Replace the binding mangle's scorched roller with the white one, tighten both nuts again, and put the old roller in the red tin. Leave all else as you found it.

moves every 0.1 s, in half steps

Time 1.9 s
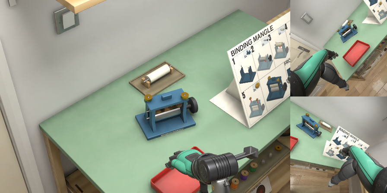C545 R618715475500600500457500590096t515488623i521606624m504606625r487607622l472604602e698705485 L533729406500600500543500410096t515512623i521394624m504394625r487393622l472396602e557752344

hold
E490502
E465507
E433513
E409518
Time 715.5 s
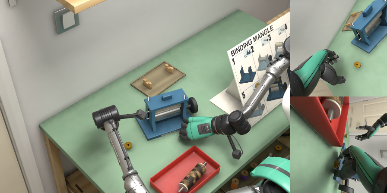C545 R540784494475571566406497467016t513524624i516568625m507544572r490541564l479539558e629723531 L475767476500600500515500401056t515489624i521418626m504418625r487417621l472415609e512730377

Rt503508499i501494499m500500497r500500497l501501497
Rt502506499i500495499m500500497
Rt502506499i500495499m500500497r499500497l500500498
Rt502507499i500495499m500500497r499500497l500500498
Rm500500497l500500498
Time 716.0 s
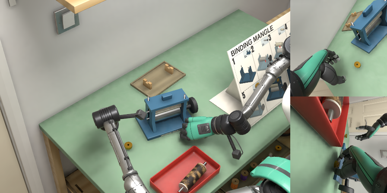C545 R540784494474571566406497467012t513528624i516565624m507544567r490541560l479539554e629723531 L475767476500600500515500401056t515489624i521418626m504418625r487417621l472415609e512730377

Ri501494499m500500497r500501497l500501498
Rt503507499m500500497l500501498
Ri501493499m500501498
hold
Rt502508498m500501499r500501499l500501499
hold
R498500501
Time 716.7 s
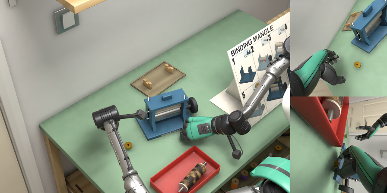C545 R540784493474571566406497467012t513528624i516565625m507545563r490542556l478541551e629723531 L475767476500600500515500401056t515489624i521418626m504418625r487417621l472415609e512730377

R498498501
R498496501501498502500
R500492500t502507499r500501500
R502490499t501504499i500496499m500500501r500500501l500500501
R501490497m500499503r500500502l501499502
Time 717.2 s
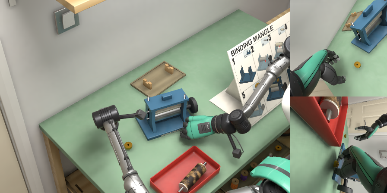C545 R540783494473571566406496466012t515528624i515565625m507545563r490542557l478541551e629722531 L474767476500600500515500401056t515489624i521418626m504418625r487417621l472415609e512730377

R501492497t500504499m500499504r500499503l501499503
R501492497499502498500
R503492498496504498500
R505492497492508498500
R506492494486512497500
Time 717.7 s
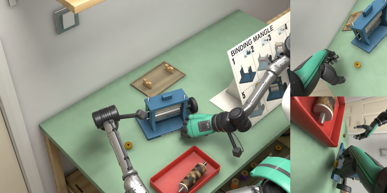C545 R540781493477574564405496470012t514528624i515565625m507544567r490542559l479541554e629722531 L474767476500600500515500401056t515489624i521418626m504418625r487417621l472415609e512730377

R507494493482514494500
R507494493481516495500
R508492495478518495500
R510492494476518496500t499504499m500500501r500500501l500500501
R512494493476518496500
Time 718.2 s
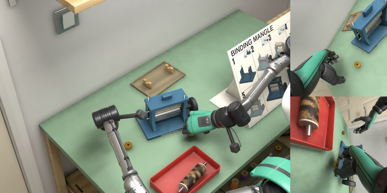C545 R543780491489586551401496486012t514528624i515565625m507544567r490542560l479540554e630722531 L474767476500600500515500401056t515489624i521418626m504418625r487417621l472415609e512730377

R513496494477516498500
R511496495477516498500
R511494495477518500500
R511494495477518500500
R512496497475518501500
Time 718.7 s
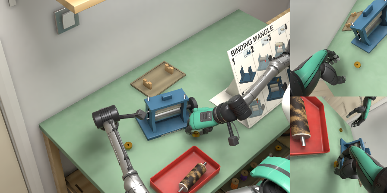C545 R546779489496595532400495502012t513528624i515565625m507544567r490542560l479540555e633725533 L474767476500600500515500401056t515489624i521418626m504418625r487417621l472415609e512730377

R512496497473518502500
R514496496473520502500
R512496497473520502500
R512498497473520502500
R511496498473520502500
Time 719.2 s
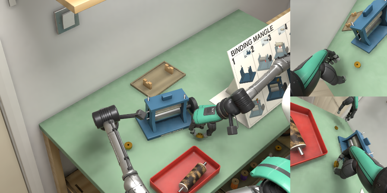C545 R550779487497600508402496522012t513528624i515565625m507544567r490542560l479540555e638729536 L474767476500600500515500401056t515489624i521418626m504418625r487417621l472415609e512730377

R513498499474518504500
R510498501474518507500
R510500501474518507500
R510500501474518507500
R510500501475516509500
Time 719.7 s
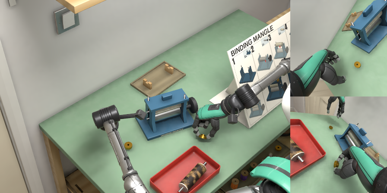C545 R552779486491598485408497538012t513528624i515565625m507544567r490542560l479540555e645734538 L474767476500600500515500401056t515489624i521418626m504418625r487417621l472415609e512730377

R510500501476516510500
R510502501477516512500
R511504503479516511500
R509502504479516511500
R508500502480514513500
